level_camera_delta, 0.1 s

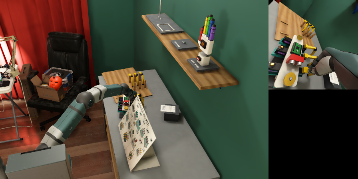R -4 1125 1406, 11 99 -2, 49 -3 87, 0, tips 15 41 125, 16 53 126, 6 44 72. Base. Camera 1258, 0 58 81, 100 0 0

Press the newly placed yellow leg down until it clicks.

R497502499502511508500t501505498i501495498m500500501 B500500500
